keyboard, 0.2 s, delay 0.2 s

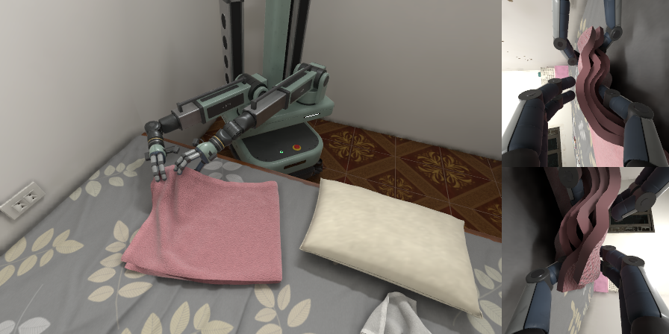R -311 683 580, 32 17 -93, 5 -99 -16, 11, tips 0 -15 146, 12 14 147, -12 14 146. L -237 663 596, -71 27 -66, 20 96 18, 30, tips 0 25 146, 12 -22 147, -12 -22 147. Camera 775, 1 73 69, 100 -1 0

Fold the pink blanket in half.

R> x2 L> d1 r2 w4 l1 z9 thumb 0 1 0
